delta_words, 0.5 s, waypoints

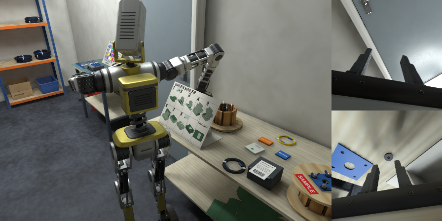R 190 773 1518, -24 97 0, -3 0 -100, 34. L -157 415 1582, 58 0 82, -67 -57 47, 62. Base. Camera 1620, -1 46 89, 100 2 0

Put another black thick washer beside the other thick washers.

R left 7 down 33 near 6 cw 1 close 4 B500500500
